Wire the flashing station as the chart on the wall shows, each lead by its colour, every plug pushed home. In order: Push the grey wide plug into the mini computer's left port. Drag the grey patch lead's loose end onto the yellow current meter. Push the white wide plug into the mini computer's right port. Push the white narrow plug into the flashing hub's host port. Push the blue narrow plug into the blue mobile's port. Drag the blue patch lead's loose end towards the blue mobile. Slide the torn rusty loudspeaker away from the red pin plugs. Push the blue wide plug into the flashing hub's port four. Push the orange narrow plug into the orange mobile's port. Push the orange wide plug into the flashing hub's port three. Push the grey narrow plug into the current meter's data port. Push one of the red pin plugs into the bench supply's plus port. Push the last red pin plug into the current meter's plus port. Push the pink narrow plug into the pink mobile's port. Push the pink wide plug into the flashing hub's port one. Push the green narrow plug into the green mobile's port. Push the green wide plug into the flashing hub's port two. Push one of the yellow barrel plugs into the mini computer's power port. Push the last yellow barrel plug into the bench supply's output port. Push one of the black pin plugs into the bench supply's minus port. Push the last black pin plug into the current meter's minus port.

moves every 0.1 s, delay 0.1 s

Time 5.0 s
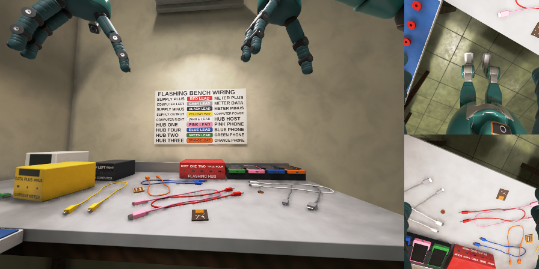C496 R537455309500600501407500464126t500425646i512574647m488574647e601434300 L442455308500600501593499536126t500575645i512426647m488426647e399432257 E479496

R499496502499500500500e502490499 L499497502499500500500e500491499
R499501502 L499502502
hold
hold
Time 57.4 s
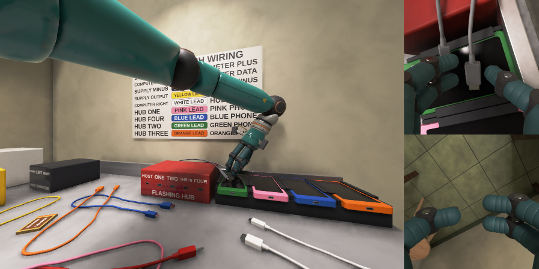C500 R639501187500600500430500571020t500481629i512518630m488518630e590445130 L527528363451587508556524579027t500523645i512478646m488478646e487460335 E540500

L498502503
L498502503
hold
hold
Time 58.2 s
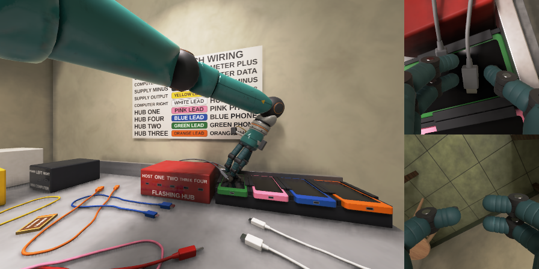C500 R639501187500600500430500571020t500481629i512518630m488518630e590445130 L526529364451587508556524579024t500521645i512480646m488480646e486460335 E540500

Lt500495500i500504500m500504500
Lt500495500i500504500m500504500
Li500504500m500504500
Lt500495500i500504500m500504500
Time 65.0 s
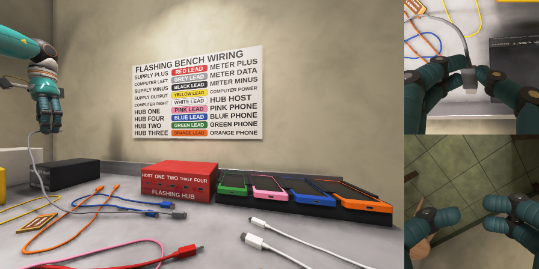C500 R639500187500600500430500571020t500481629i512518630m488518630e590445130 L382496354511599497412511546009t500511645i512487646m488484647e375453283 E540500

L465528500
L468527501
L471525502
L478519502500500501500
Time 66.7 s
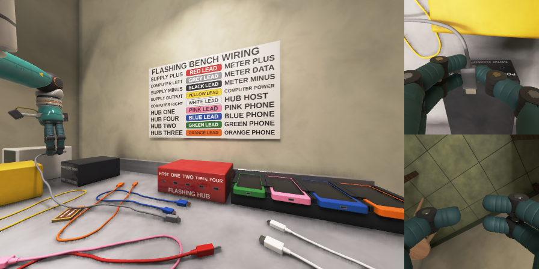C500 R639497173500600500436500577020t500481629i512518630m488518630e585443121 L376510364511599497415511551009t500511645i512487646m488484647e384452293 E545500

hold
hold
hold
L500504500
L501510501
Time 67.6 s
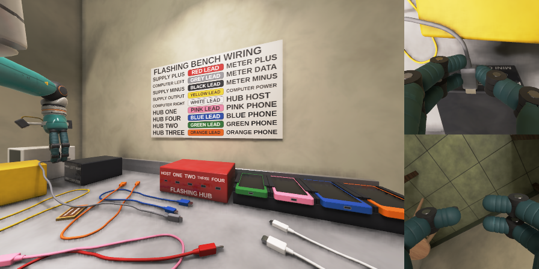C500 R637502171500600500437500578020t500481629i512518630m488518630e583447120 L378524366512599495416512553009t500511645i512487646m488484647e384460295 E546500

L500522501e503498506
L500519502499500500500e504497507
L500515501e502499505
L500513499e501499502
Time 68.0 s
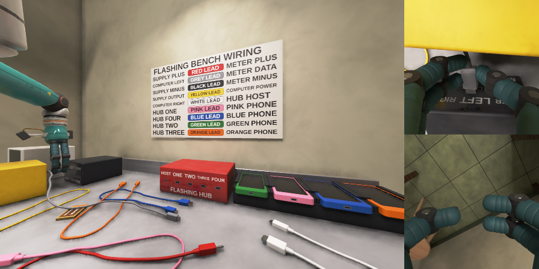C500 R631499167500600500439500579020t500481629i512518630m488518630e576445117 L376529368512599494417513554009t500511645i512487646m488484647e381457298 E546500

L500510499e501498501
L500506500e501497502
Le501497501
L500501500
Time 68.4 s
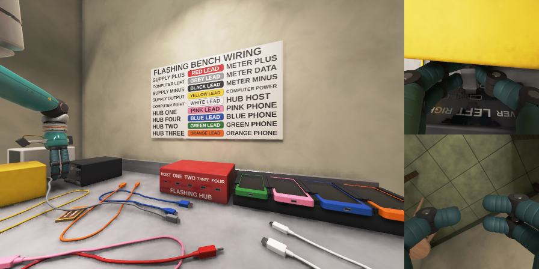C500 R637503171500600500437500578020t500481629i512518630m488518630e583448120 L378536366512599494416513553009t500511645i512487646m488484647e385460298 E546500

hold
hold
L499500502
L499500505
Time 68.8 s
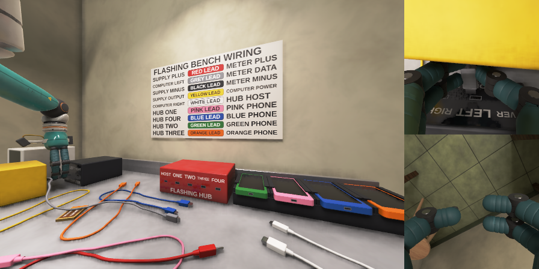C500 R637502171500600500437500578020t500481629i512518630m488518630e583448120 L377536366512599494416513553009t500511645i512487646m488484647e386459299 E546500

L499500506
L499501505
hold
hold
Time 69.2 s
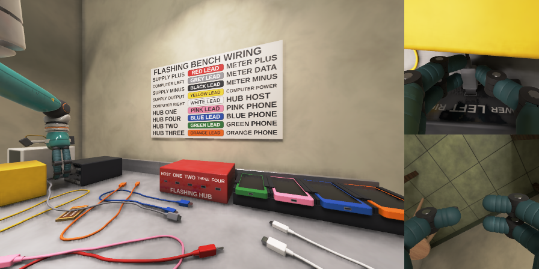C500 R637502171500600500437500578020t500481629i512518630m488518630e583448120 L377536368512599494416513553009t500511645i512487646m488484647e386460301 E546500

hold
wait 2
L500500501
L501500502
L502500503
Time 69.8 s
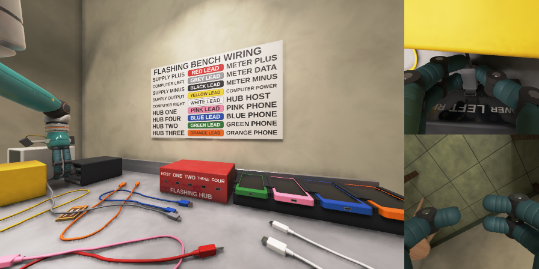C500 R637502171500600500437500578020t500481629i512518630m488518630e583448120 L377536368512599494416513553009t500511645i512487646m488484647e387460301 E546500

L502500504
L503500504
L502500504
hold
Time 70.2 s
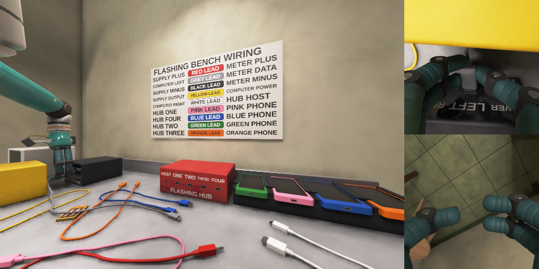C500 R637502171500600500437500578020t500481629i512518630m488518630e583448120 L378536369512599494416513553009t500511645i512487646m488484647e387460303 E546500

hold
L502500504
L503500505
L503500506
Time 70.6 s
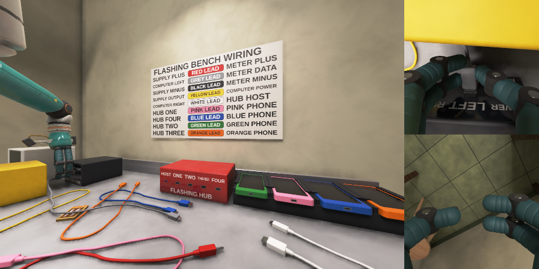C500 R637502171500600500437500578020t500481629i512518630m488518630e583448120 L378536370512599494416513553009t500511645i512487646m488484647e387460303 E546500

L503500506
L503500506
hold
hold
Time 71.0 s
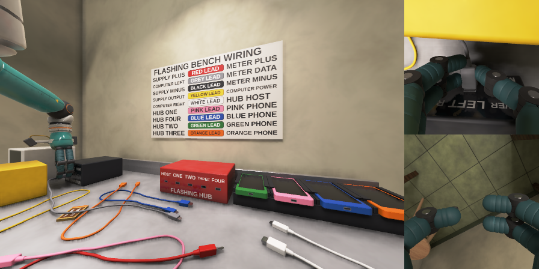C500 R637502171500600500437500578020t500481629i512518630m488518630e583448120 L378536370511599494416513553008t500511645i512487646m488484647e388460304 E546500

L504500506
L505500507
L505500508
L504501508
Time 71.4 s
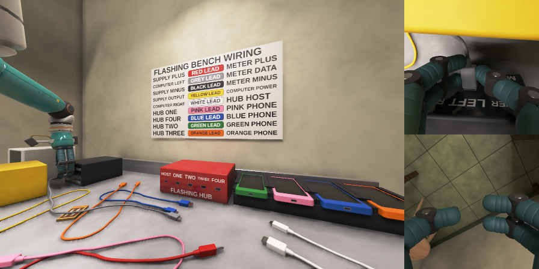C500 R637502171500600500437500578020t500481629i512518630m488518630e583448120 L378536371511599494416513553009t500511645i512487646m488484647e388460304 E546500

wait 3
L504500507
hold
L504500507
hold
hold
L503500505
L502499502
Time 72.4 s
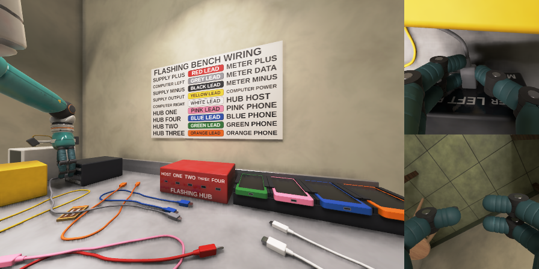C500 R637502171500600500437500578020t500481629i512518630m488518630e583448120 L378536371511599493416513553009t500511645i512487646m488484647e388460305 E546500

L501499500
L500500498
hold
hold
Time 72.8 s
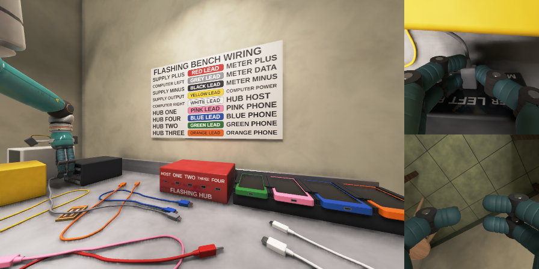C500 R637502171500600500437500578020t500481629i512518630m488518630e583448120 L378536370512599494416513553009t500511645i512487646m488484647e388459303 E546500

hold
Lt500491495i500507497m500510496
Lt500502499i500498499m500501498
Lt500510500i500492500m500495499
Lt500511501i500491501m500494500
Lt500510501i500492501m500494500
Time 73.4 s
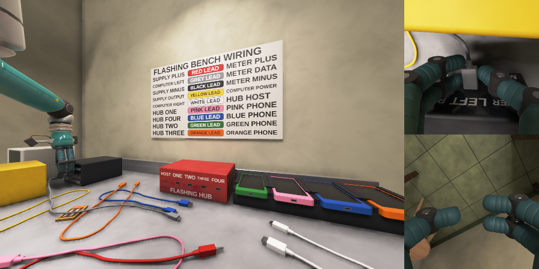C500 R637502171500600500437500578020t500481629i512518630m488518630e583448120 L378536370512599494416513553017t500517645i512484646m488482646e387459303 E546500

Lt500504500i500496500m500497500
Li500499500m500499500
Lt500499500
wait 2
L500496500
L500491499
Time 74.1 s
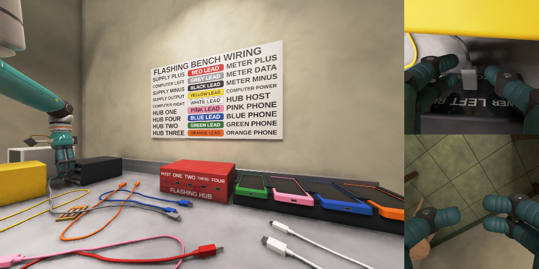C500 R637502171500600500437500578020t500481629i512518630m488518630e583448120 L378536370512599494416513553027t500523646i512478647m488478646e387459303 E546500

L500485499
L499479499
L499472499e499495495
L499467500e499495495
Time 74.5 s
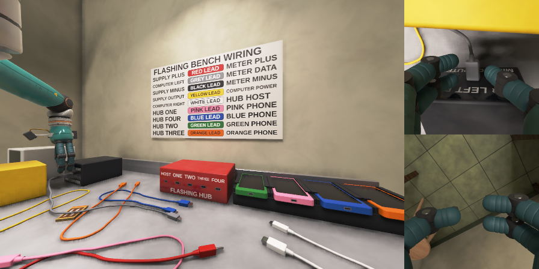C500 R637502171500600500437500578020t500481629i512518630m488518630e583448120 L378530370512599495416513553027t500523646i512478647m488478646e387457302 E546500

L499464499e501492496
L499464498e502490497
L499472498
L499481499
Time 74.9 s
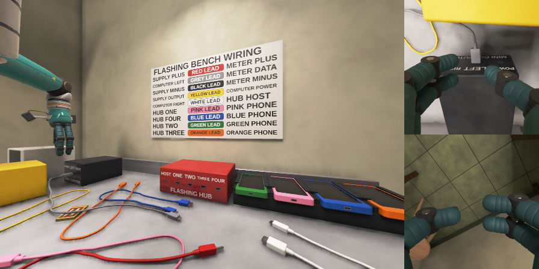C500 R637502171500600500437500578020t500481629i512518630m488518630e583448120 L378514369511599495416512553027t500523646i512478647m488478646e387454300 E546500

L499491500
hold
hold
hold
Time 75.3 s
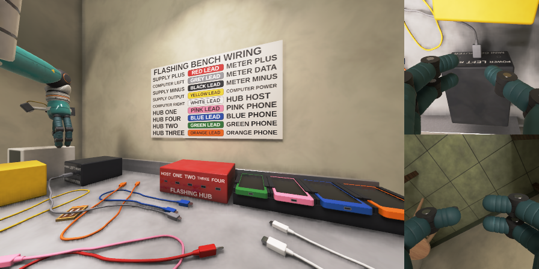C500 R637502171500600500437500578020t500481629i512518630m488518630e583448120 L377509369512599495416513553027t500523646i512478647m488478646e388452300 E546500

L507499498501503500500t500498500i500501500m500501500
L516498496501505501500t500494498i500504499m500504499
L527498492501509501500t500498500i500502500m500501500
L537498489501513501500t500501500i500501500m500501500e494498485
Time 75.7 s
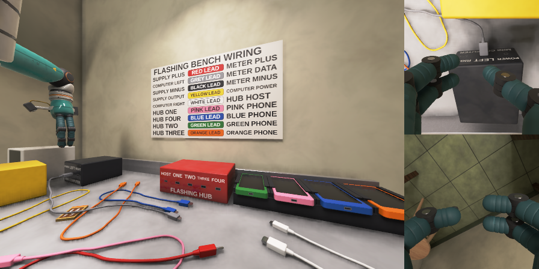C500 R637502171500600500437500578020t500481629i512518630m488518630e583448120 L384508367510599495420511560021t500519645i512481646m488480646e387451296 E546500

L542498486502515502500t500502501e494499484
L543498485502517502500e496498486
L544497485502517502500e498498491
L546496487502517501500e499499495
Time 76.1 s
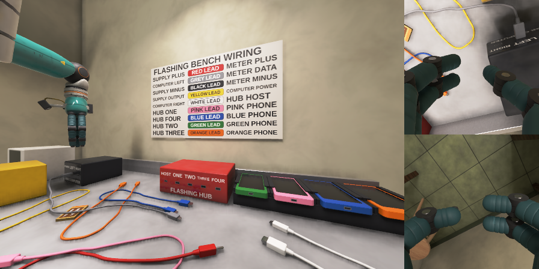C500 R637502171500600500437500578020t500481629i512518630m488518630e583448120 L400508362506600496435507575024t500521646i512481646m488480646e385450291 E546500

L547496486502516501500e500499499
L546497486501516501500e501499503
L546497485501517501500e502499506
L546499484502517501500e503500509
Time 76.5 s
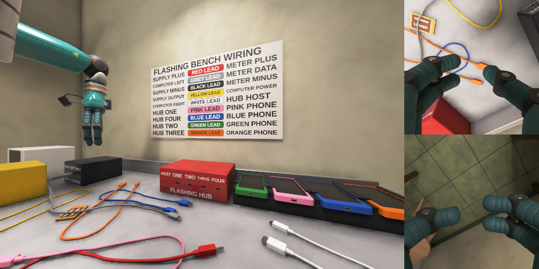C500 R637502171500600500437500578020t500481629i512518630m488518630e583448120 L423506355502600498458502591023t500521646i512481646m488480646e385449291 E546500

L545500484502517501500e504501511
L543501485501517501500e506501515
L541505485500517500500e507502517
L538509484500517499500e506502516
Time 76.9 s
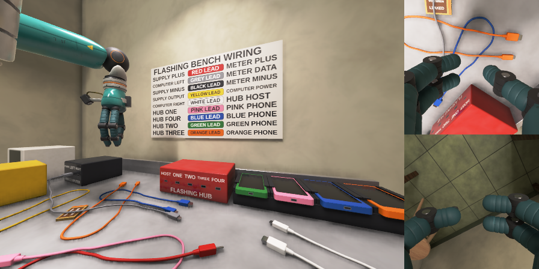C500 R637502171500600500437500578020t500481629i512518630m488518630e583448120 L440506349500600500480500598023t500521646i512481646m488480646e387449295 E546500

L537512482500517499500e507502517
L536514481499517499500
L537515481499518499500
L538515482500518498500
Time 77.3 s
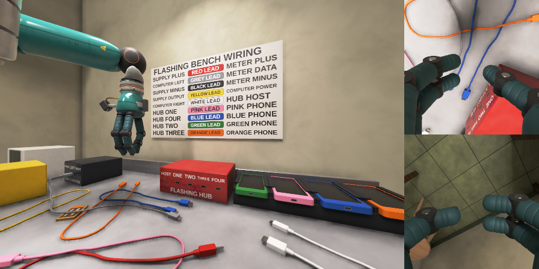C500 R637502171500600500437500578020t500481629i512518630m488518630e583448120 L456512341500600500506500600023t500521646i512481646m488480646e390450303 E546500

L538515481500517498500
L537515480499517499500
L537514480499517499500
L536513482500517499500
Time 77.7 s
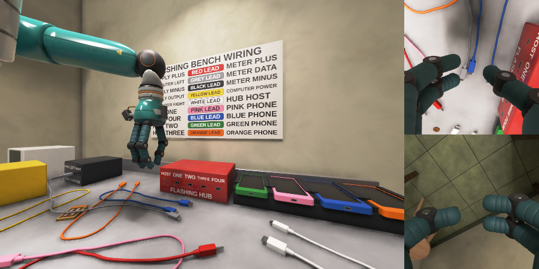C500 R637502171500600500437500578020t500481629i512518630m488518630e583448120 L473518332502600499533500594023t500521646i512481646m488480646e398450315 E546500

L533515484500516499500
L528519485500514499500
L519527489500509499500
L511533493500505499500
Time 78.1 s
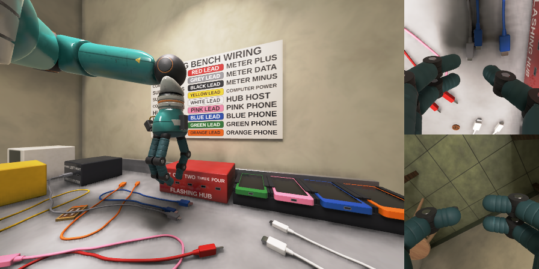C500 R637502171500600500437500578020t500481629i512518630m488518630e583448120 L486526325502600499553500585023t500521646i512481646m488480646e410453328 E546500

L505527497
L501517499
L500508500
L500502500
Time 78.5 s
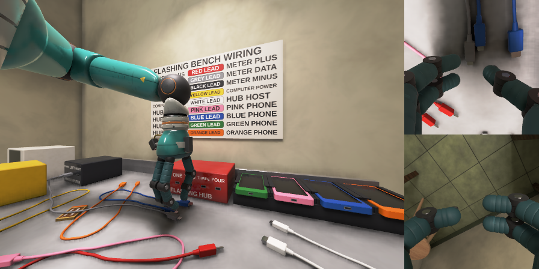C500 R637502171500600500437500578020t500481629i512518630m488518630e583448120 L488536324503600499555500583023t500521646i512481646m488480646e416456332 E546500

hold
hold
L498506498499502500500
L497513497499503500500
L497514498
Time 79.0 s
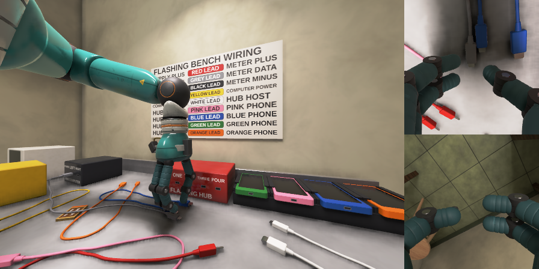C500 R637502171500600500437500578020t500481629i512518630m488518630e583448120 L488538324503600498557500582023t500521646i512481646m488480646e416456333 E546500

L497512499500502500500
L497509500
L496505501
L495502503
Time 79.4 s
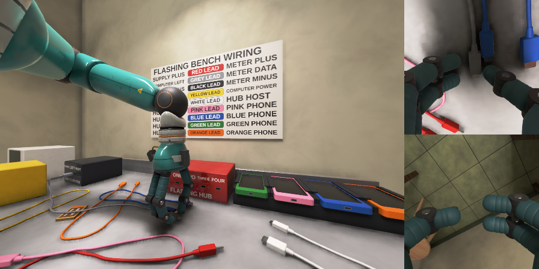C500 R637502171500600500437500578020t500481629i512518630m488518630e583448120 L487543323503600498559500581023t500521646i512481646m488480646e416457333 E546500

L494501503
L495501503
L497501503
L499501503
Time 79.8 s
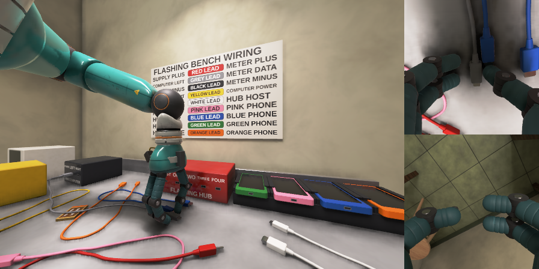C500 R637502171500600500437500578020t500481629i512518630m488518630e583448120 L484544324503600498559500581023t500521646i512481646m488480646e414456332 E546500

L500501502
L500501501
Lt500501500i500499500
hold
hold
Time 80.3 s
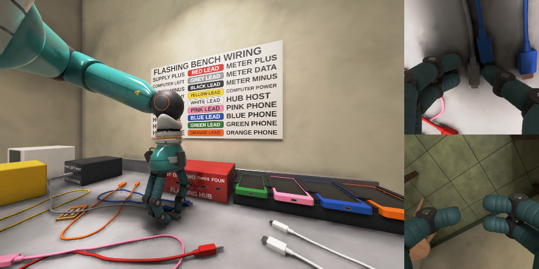C500 R637502171500600500437500578020t500481629i512518630m488518630e583448120 L484544325503600498558500581023t500520645i512480646m488480646e414456332 E546500

L500501501
L500501502
hold
L500502501t500502500i500500501
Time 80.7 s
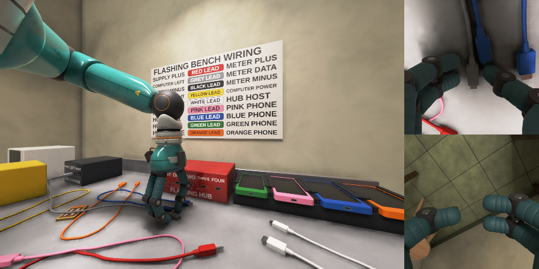C500 R637502171500600500437500578020t500481629i512518630m488518630e583448120 L484544326503600498559500581023t500521645i512480646m488480646e414456332 E546500

hold
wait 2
Lt500496500i500504500m500504500
hold
Li500505500m500504500
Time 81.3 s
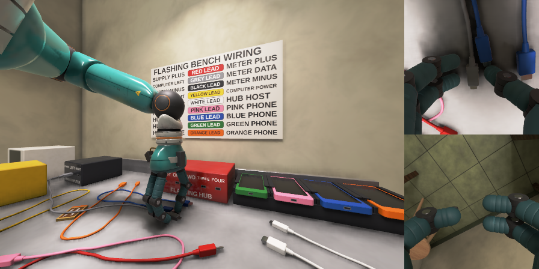C500 R637502171500600500437500578020t500481629i512518630m488518630e583448120 L484544326503600498558500581024t500522645i512480646m488481646e414456332 E546500

Lt500496500i500505500m500504500
Lt500496500m500504500
Lt500496500i500504500m500504500
Lt500496500i500504500m500504500
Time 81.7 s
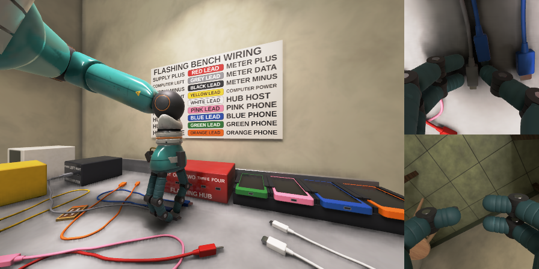C500 R637502171500600500437500578020t500481629i512518630m488518630e583448120 L484544326503600498558500581015t500517645i512485646m488486646e414456332 E546500

Lt500496500i500504500m500504500
Lt500496500i500504500m500504500
Lt500501500i500504500m500499500
Lt500501500i500504500m500499500
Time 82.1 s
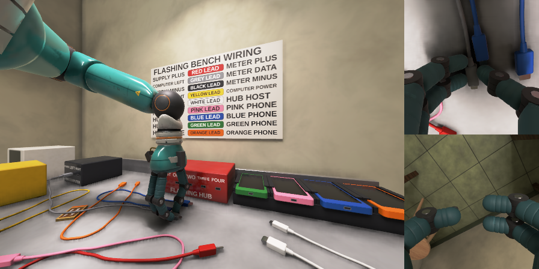C500 R637502171500600500437500578020t500481629i512518630m488518630e583448120 L484544326503600498559500581009t500514646i512488646m488488647e414456332 E546500

Lt500496498i500502499m500504498
Lt500489496i500505498m500509497
Lt500483493i500509496m500513495
Lt500484493i500510495m500513495
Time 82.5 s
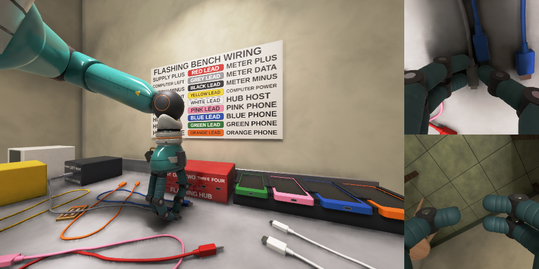C500 R637502171500600500437500578020t500481629i512518630m488518630e583448120 L484544326503600498558500581007t500514645i512490646m488489646e414456332 E546500

hold
L500501500i500510496
L499499500
L499496500
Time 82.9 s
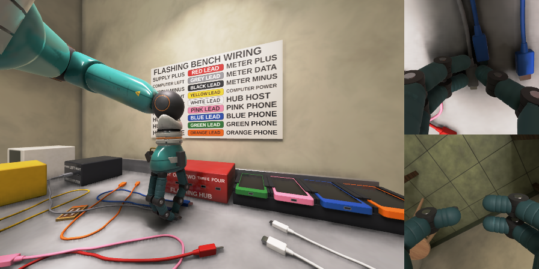C500 R637502171500600500437500578020t500481629i512518630m488518630e583448120 L484544326503600498559500581005t500512645i512491645m488490646e414456332 E546500

L500493500
L500492500
L500491500t500492497i500506498m500509496
L500492500
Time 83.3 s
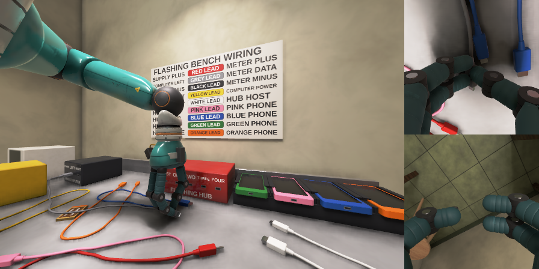C500 R637502171500600500437500578020t500481629i512518630m488518630e583448120 L484541326503600498558500581000t500506642i512493645m488491646e413456331 E546500

Lt500492497i500508497m500511495
hold
hold
L498503497
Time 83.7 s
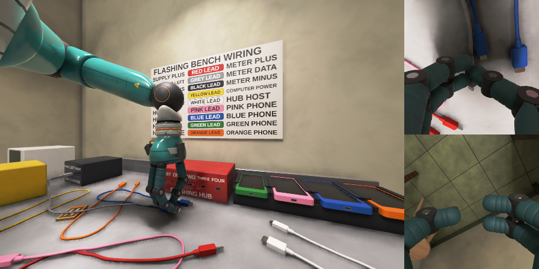C500 R637502171500600500437500578020t500481629i512518630m488518630e583448120 L484539326503600498558500581000t500506643i512493645m488491647e412455330 E546500

L496506494
L496507494
L498507495
L499506497
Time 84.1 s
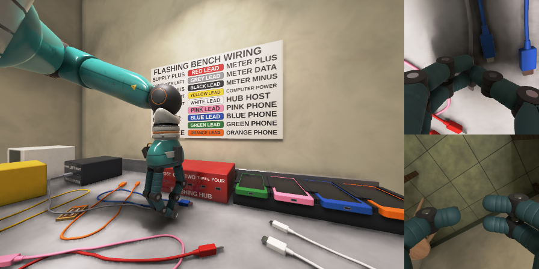C500 R637502171500600500437500578020t500481629i512518630m488518630e583448120 L483541324503600498559500581000t500506643i512493645m488491647e412455330 E546500

L500504499
hold
hold
Lt500495498i500505498m500508497
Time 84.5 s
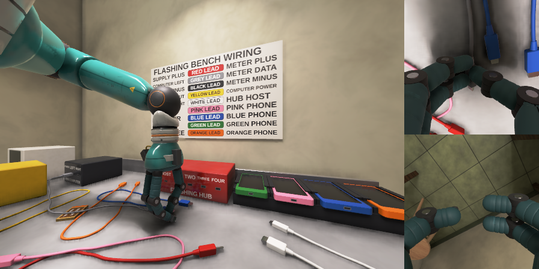C500 R637502171500600500437500578020t500481629i512518630m488518630e583448120 L483542323503600498559500581000t500506642i512493645m488491646e412455330 E546500

Lt500499499i500501499m500502499
Lt500501500i500499500m500499500
Lt500503500i500497500m500497500
Lt500504501i500496501m500496500
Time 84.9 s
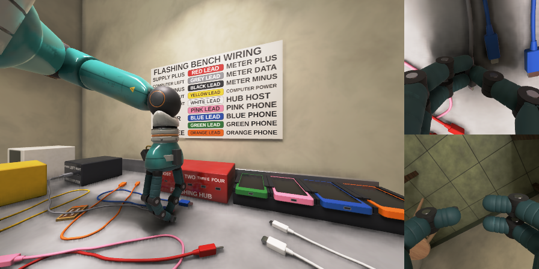C500 R637502171500600500437500578020t500481629i512518630m488518630e583448120 L483542323503600498559500581000t500507642i512493645m488490647e412455330 E546500

L499503500t500506501i500492501m500493500
Lt500513502i500488501m500491500
Lt500515503i500491501
Lt500510502
